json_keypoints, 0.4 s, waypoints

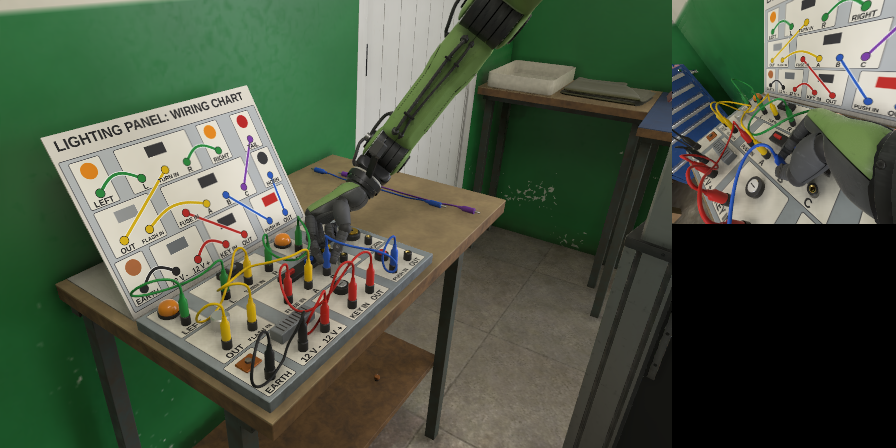R 209 -491 872, 51 55 -66, 60 -78 -18, 0, tips 13 36 124, 18 56 125, 7 45 63, -10 43 56. Camera 705 72 1332, -60 -65 -47, -74 67 1
{"arm": {"points": [147.8, -556.8, 951.9, 202.8, -483.4, 873.9, 214.9, -499.0, 870.3], "thumb": [12.8, 35.9, 123.9], "index": [17.6, 56.0, 125.3], "middle": [6.7, 45.1, 62.8], "ring": [-10.1, 43.0, 55.7]}}

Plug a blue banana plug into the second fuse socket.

{"arm": {"points": [148.8, -557.9, 954.3, 202.2, -483.5, 876.2, 214.5, -498.8, 872.6], "thumb": [18.1, 64.5, 111.3], "index": [21.0, 29.4, 112.0], "middle": [6.6, 45.2, 62.9], "ring": [-10.1, 43.1, 55.7]}}
